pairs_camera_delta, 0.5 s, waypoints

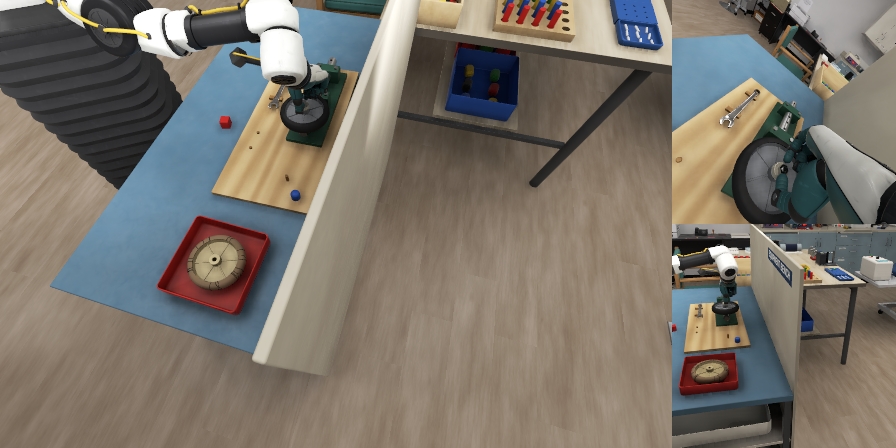R -76 -293 753, 2 45 89, 27 -86 43, 8, tips 17 31 106, 18 63 108, 7 44 74, -10 41 66, -21 39 60. Base. Camera 647, -2 -45 -89

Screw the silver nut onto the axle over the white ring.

position x=+0 y=+1 z=-1 rotation rx=+0.0 ry=+0.4 rz=+1.0 grip=-7 thumb thumb_x=+0 thumb_y=+5 thumb_z=+0 index index_x=+0 index_y=-5 index_z=+0 middle middle_x=+0 middle_y=+0 middle_z=+0 ring ring_x=+0 ring_y=+0 ring_z=+0 little little_x=+0 little_y=+0 little_z=+0 | base forward=+0 left=+0 turn_left=+0.0
